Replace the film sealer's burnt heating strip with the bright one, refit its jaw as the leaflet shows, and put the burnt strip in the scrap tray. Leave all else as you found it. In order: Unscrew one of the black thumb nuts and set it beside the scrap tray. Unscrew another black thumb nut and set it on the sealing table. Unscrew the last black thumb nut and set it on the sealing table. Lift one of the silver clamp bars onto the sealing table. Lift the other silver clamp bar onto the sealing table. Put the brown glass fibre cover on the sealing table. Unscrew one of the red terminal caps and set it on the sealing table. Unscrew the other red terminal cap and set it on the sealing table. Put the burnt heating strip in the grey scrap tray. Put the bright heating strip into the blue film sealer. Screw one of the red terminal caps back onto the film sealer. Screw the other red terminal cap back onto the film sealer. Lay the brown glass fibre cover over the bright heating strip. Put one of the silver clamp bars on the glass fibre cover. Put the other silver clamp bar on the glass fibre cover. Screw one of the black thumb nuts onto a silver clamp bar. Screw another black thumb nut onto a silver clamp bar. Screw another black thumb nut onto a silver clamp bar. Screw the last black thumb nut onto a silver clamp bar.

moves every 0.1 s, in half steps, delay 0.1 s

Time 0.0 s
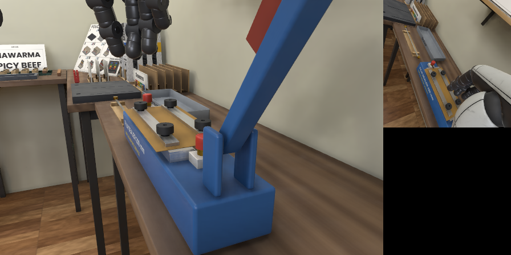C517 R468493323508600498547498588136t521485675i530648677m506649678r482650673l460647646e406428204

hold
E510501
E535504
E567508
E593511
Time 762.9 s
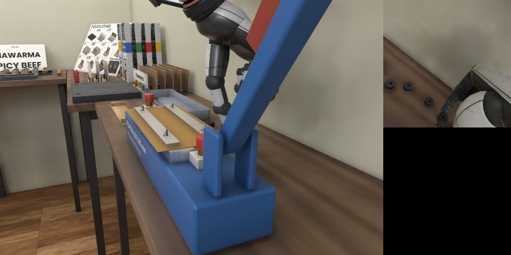C517 R520526374506600494589498545006t522546676i523583678m509564589r486560580l469559573e393460336

R483468481500478502500
R482466478500476502500
R483464481502476502500
R483464481502476502500
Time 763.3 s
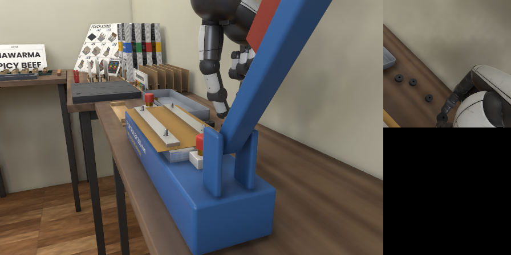C517 R516519370507600495580498560006t522546676i523583678m509564589r486560580l469559573e391460335

R484466479500474502500
R484472477500474502500
R482480474502472502500
R479486472502470502500
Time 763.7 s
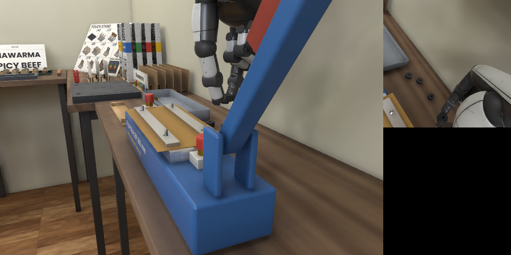C517 R513512365508600496567498574006t522546676i523583678m509564589r486560580l469559573e392460333

R475490469500468502500
R473496471500466502500
R473498469500466502500
R476500467500468502500
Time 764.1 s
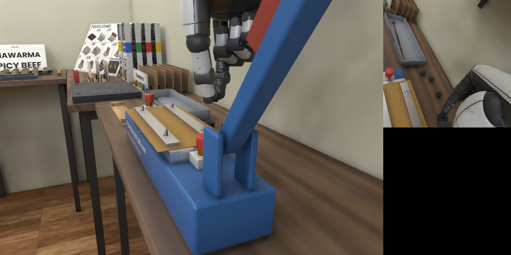C517 R507511359509600498547497588006t522546676i523583678m509564589r486560580l469559573e394461332

R476498467499468504500
R473498469499466504500
R473498469499466504500
R473496469499466504500
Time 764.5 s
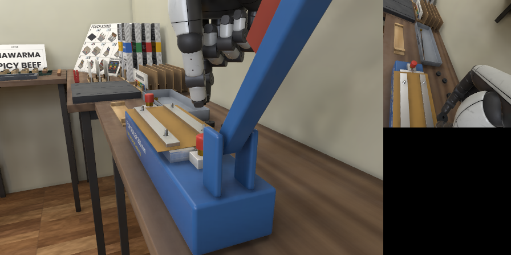C517 R502510351510600501524497597006t522546676i523583678m509564589r486560580l469559573e397461330

R473496471499468504500
R473498471499468504500
R473498471499466504500
R473498469499468504500t502510498r499501499
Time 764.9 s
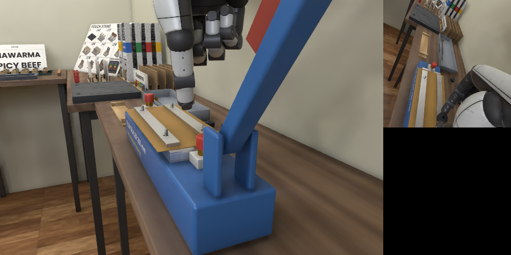C517 R497509344510600503499497600006t522546676i523583678m509564589r486560580l469559573e401463328

R475500471499470504500
R476502473497474504500
R485506483497484504500
R492508490
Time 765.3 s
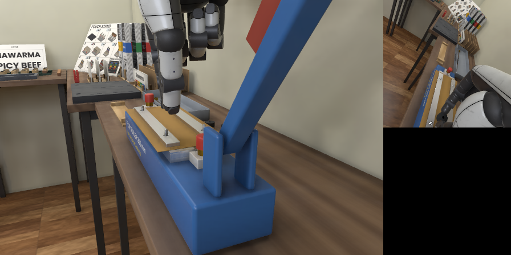C517 R492509338509599504479498598006t522546677i523583678m509564589r485561579l469559573e403464326

R495508495
hold
hold
R500500500500500502500
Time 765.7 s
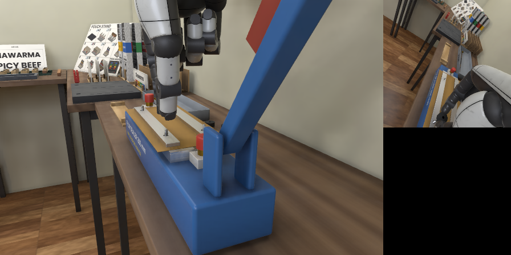C517 R492511337508600504478498597006t522546677i523583678m509564589r485561579l469559573e404464326

hold
hold
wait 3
R496500499
R496504499
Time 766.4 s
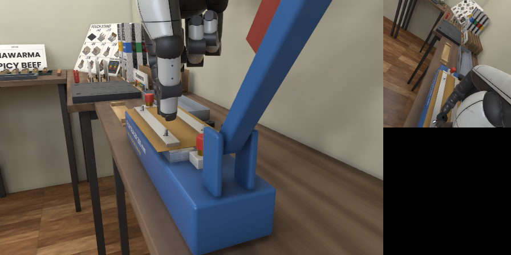C517 R492511337507600504478498597006t522546677i523583678m509564589r485561579l469559573e405464326

R496506499
R496508499
R496508499
R498510500
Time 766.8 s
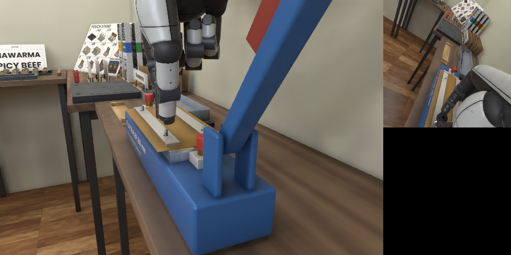C517 R492512337507600504478498597006t522546677i523583678m509564589r485561579l469559573e404464326

R498508500
R498506500
R498504500
hold
